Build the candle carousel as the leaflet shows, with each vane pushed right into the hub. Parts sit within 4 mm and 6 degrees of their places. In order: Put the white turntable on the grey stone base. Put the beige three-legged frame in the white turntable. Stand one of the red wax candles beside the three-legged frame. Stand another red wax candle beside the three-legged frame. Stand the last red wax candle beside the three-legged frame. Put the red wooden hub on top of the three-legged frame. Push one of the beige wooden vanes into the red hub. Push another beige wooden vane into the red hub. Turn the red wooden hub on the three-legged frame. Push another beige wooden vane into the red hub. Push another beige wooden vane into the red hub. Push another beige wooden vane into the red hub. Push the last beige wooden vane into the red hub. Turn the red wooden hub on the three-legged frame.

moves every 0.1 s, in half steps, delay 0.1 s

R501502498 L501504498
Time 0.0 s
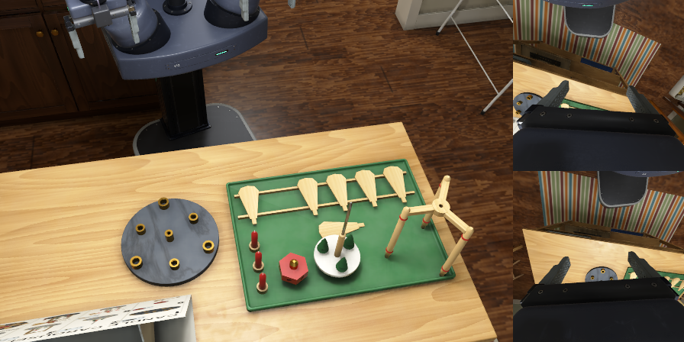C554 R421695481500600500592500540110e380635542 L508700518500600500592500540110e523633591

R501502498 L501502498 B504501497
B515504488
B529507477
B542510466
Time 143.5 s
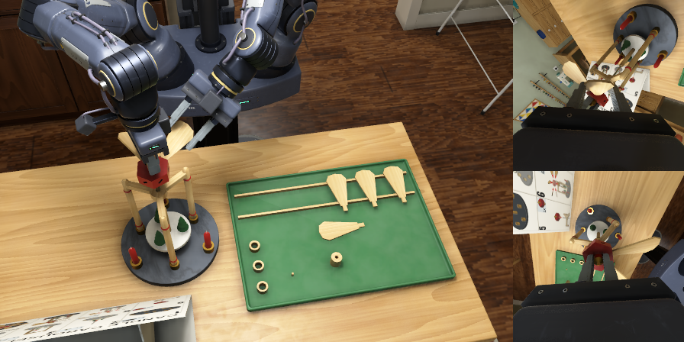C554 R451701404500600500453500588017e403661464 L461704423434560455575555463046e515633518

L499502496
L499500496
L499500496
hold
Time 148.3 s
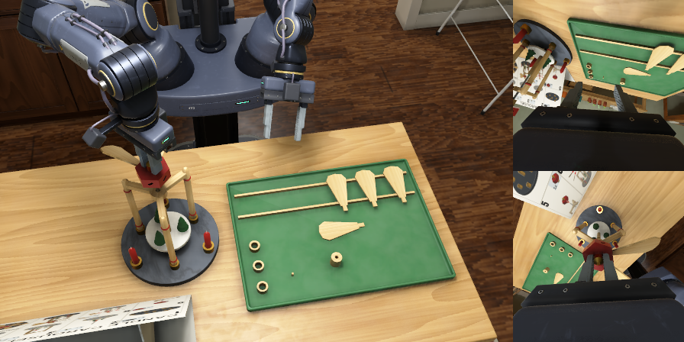C554 R451701404500600499420501560017e402662463 L517731444492573433598518508059e531630536

R499500504500480500500 L551536496497496490500
R499500502500478500500 L560540498497494488500e533510462
R499502502500474500500 L568548498499494488500
R501502502500472500500 L570550497499494488500
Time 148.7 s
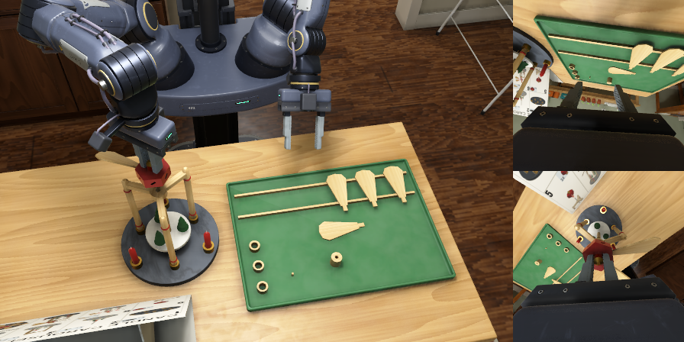C554 R451701404501600499411501545017e402662463 L530739443500572431599510511059e541633527

R501502504500472500500 L572550497499494488500e539522454
R501500504500472500500 L569554495499494488500
R501500502498472501500 L563556495497494488503e550534449
R500502500500472500500 L545564492498496492500e567546444
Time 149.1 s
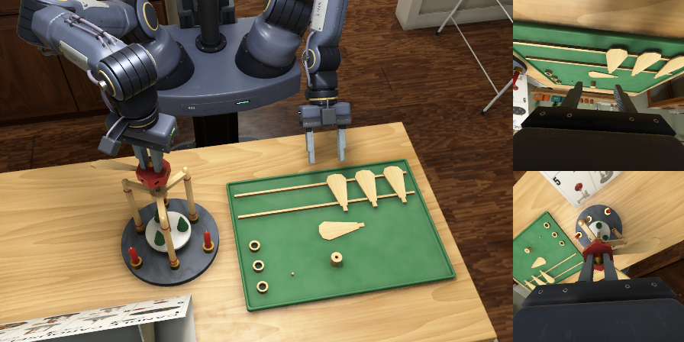C554 R452701404501600499403501526017e401663462 L544750442509571430599502515059e550639516

R499502502500474500500 L533570491e584560445
R501500502500476500500 L520568490e583566454
R499500502500480500500 L513556494500500500496e572562469
R499500502500486500500 L509542495e553548481
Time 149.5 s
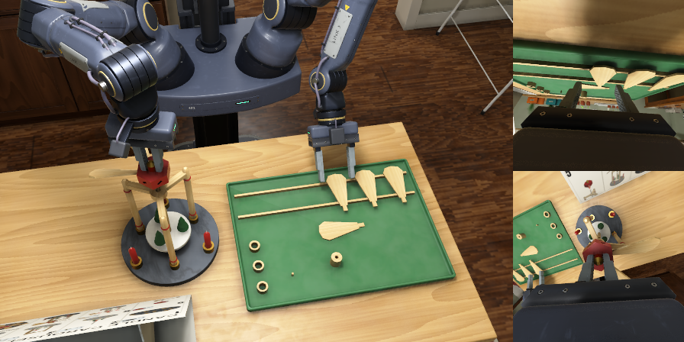C554 R452701404501600499400501508017e401664462 L549763439511571430599500516062e568653505

R499500504498492501500 L505526496
L502514499499500498506e512514497
R497500503500498500500
L499502502
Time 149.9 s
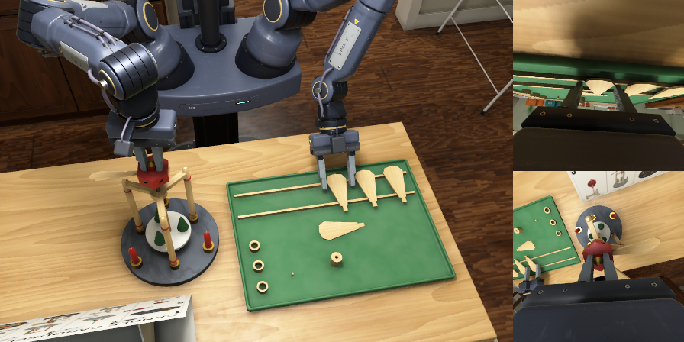C554 R451701404501600499400501503017e401664462 L550767439511571430599500516058e572657503

hold
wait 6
L498502501
hold
hold
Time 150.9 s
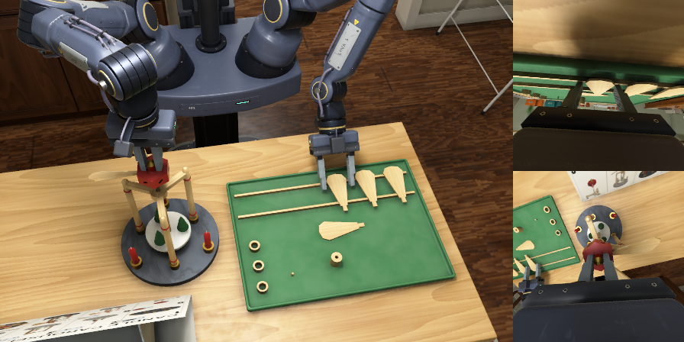C554 R451701404501600499400501503017e401664462 L550767438511571430599500516058e572658503

L499502502500500500460
L499502502500500500460
L499500502498500501460
L501500502
L501502502500500500490
L501502502500500500490
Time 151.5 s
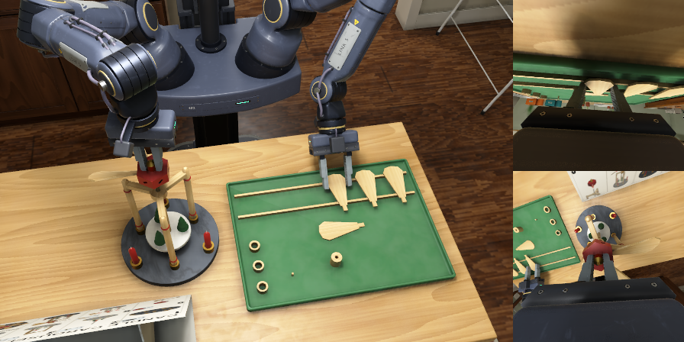C554 R451701404501600499400501503017e401664462 L550767438511570430599500516045e572658503

L499502502500500500490
L499502502500500500490
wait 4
L499490502
L497476503
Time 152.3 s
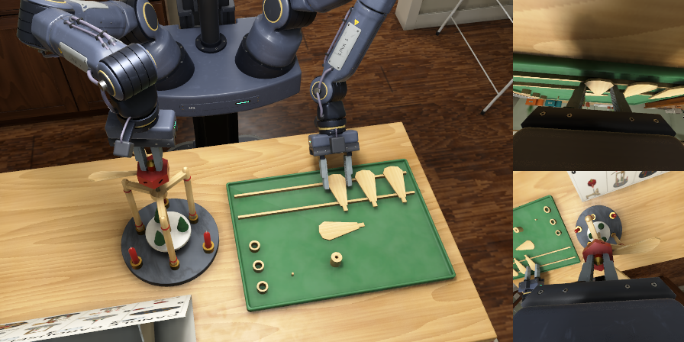C554 R451701404501600499400501503017e401664462 L549767438511571430599500516045e572657504

L494460502501502502500e491468542
L490450501501502504500
L476442503500504506500e483458557
L457438502498508509500
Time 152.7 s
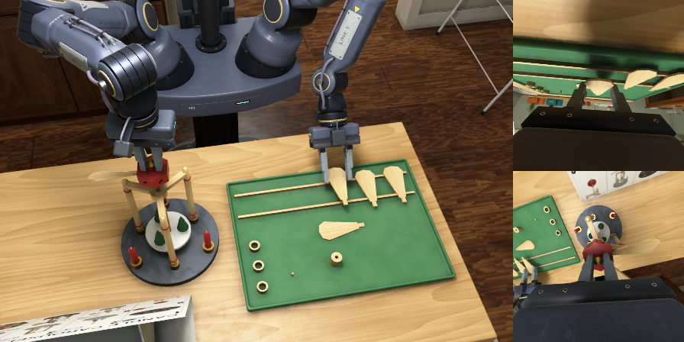C554 R452701404501600499400501503017e401664462 L548757439509571430599502515045e569649513

L445440503499512513500
L436442501500512515500
L435442499498512515500
L437442499498512515500
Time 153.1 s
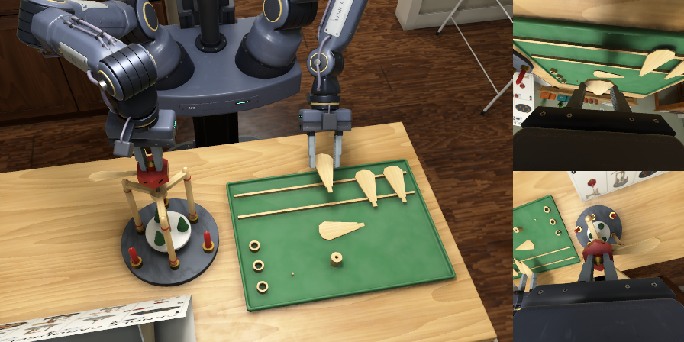C554 R451701404501600499400501503017e401664462 L534742438495571430599512506045e562642523

L440442500499512513500
L442446502499512513500
L457460504499510511500
L472476504500506506500
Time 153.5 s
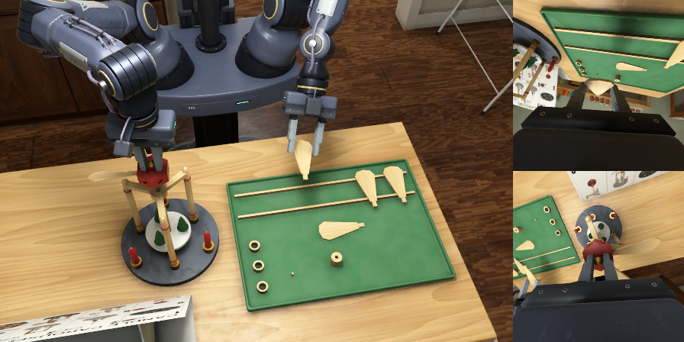C554 R451701404501600499400501503017e401664462 L523731438484570430598521498045e554636531

L480486503499504504500e475490513
L480488503499504504500
L482486501497504505500
L482486503499504504500e511502509
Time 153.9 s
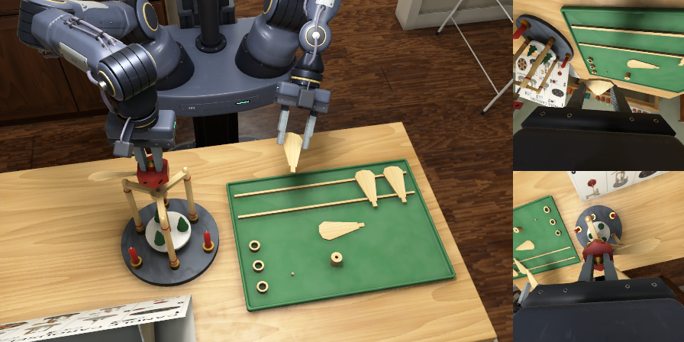C554 R451701404501600499400501503017e401664462 L519727439479568430597524495045e551635534

L474484503502506506500
R501502502 L460478505503510510500
L452474507503512512500
L448470506503514512500e522510504
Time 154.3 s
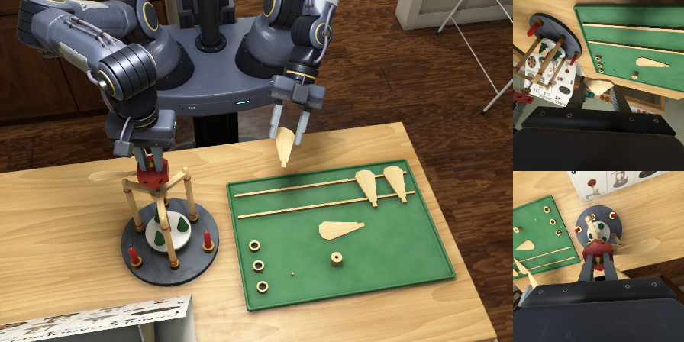C554 R451701404501600499400501503017e401664461 L513722439473568431595529491045e556637536

L435462504504518513500
L422456503503522518500
L424452504503522520500
L426450504503520518500
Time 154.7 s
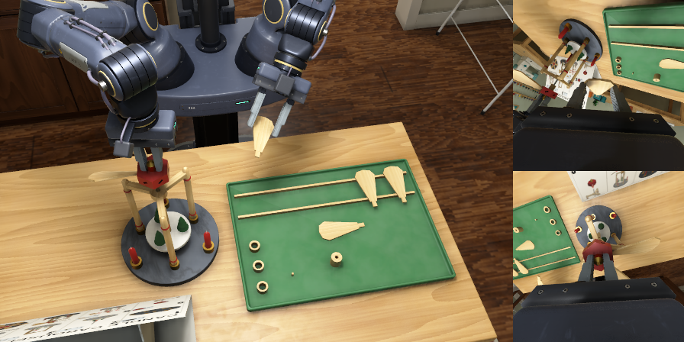C554 R451701404501600499400501503017e401664461 L499713439457565438589540480045e561639534

L426454504503520518500
L425462500503520518500
L423476492504518515500
L422492487503514512500
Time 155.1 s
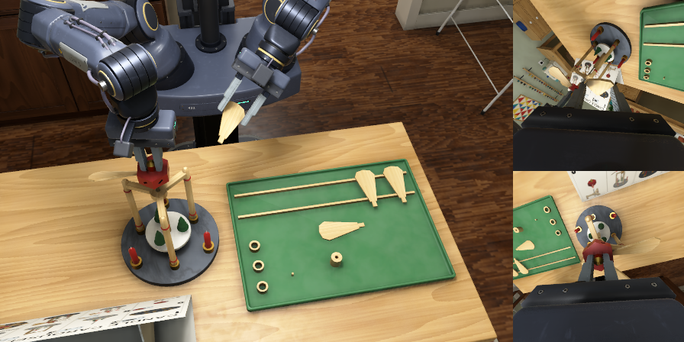C554 R452701404501600499400501503017e401664461 L483704439440561447580551469045e565643525

L420506481503512510500
L429510476502508508500
L444508470502506506500
L465504470
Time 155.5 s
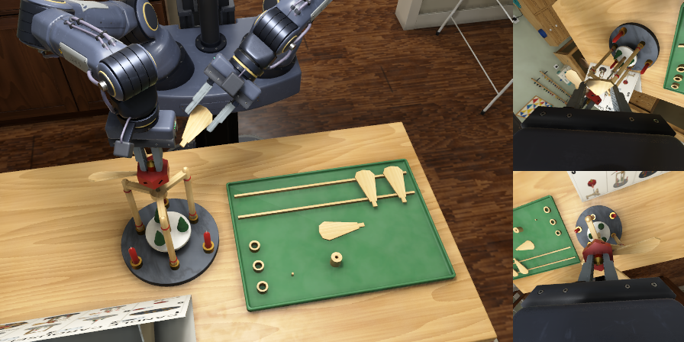C554 R451701404501600499400501503017e401664462 L466705433432557455573557463045e561646509

L481502476
L492500486500500500500
hold
hold
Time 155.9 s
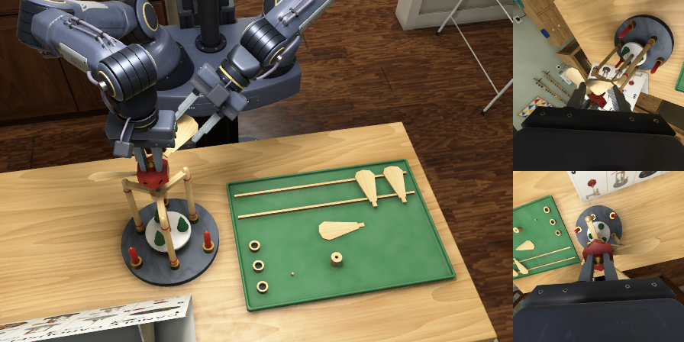C554 R451701404501600499400501503017e401664462 L463705429432557455573558463045e559647505

hold
hold
L499500498
L499500496498500501500
L498500492
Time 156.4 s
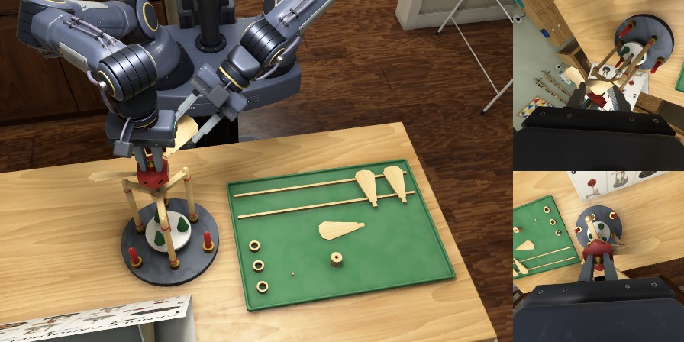C554 R451701404501600499400501503017e401664462 L463705429432557455573558463045e559648505

L497498490498500499500
L496498493
L497498497498500501500
L500500500498500501500
